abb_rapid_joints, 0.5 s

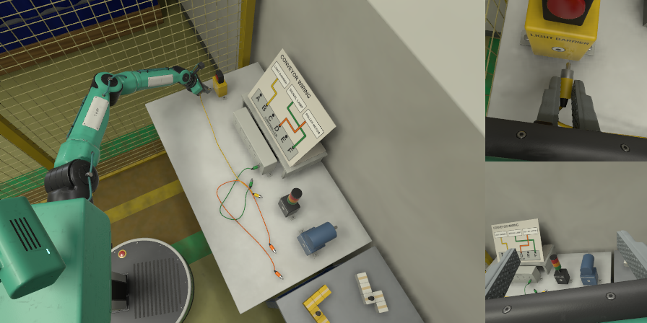R joints 47 46 8 142 -108 82 32, 465 -244 660, 81 57 -15, 56 -83 -10, 110. L joints 27 76 -59 51 122 -27 -33, 507 849 77, 55 15 -82, 27 -96 1, 13. Torso joints 779. Base. Camera 468 -140 1460, 10 38 -92, 99 -16 5
T_ROB_R: MoveAbsJ [47.2,46.1,7.7,141.6,-107.6,81.8,31.7], vmax, fine, tool0;
T_ROB_R: g_MoveTo 110.0;
T_ROB_L: MoveAbsJ [27.1,75.7,-58.5,50.7,122.0,-26.5,-32.9], vmax, fine, tool0;
T_ROB_L: g_MoveTo 13.4;
Set_torso [778.7];
Set_base [0.0,0.0,0.0];

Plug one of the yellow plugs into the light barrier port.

T_ROB_R: MoveAbsJ [47.0,46.1,7.8,141.6,-107.6,81.8,31.7], vmax, fine, tool0;
T_ROB_L: MoveAbsJ [26.4,72.3,-57.4,45.1,125.7,-27.5,-39.7], vmax, fine, tool0;
T_ROB_L: g_MoveTo 0.0;
Set_base [-0.1,-0.1,0.0];
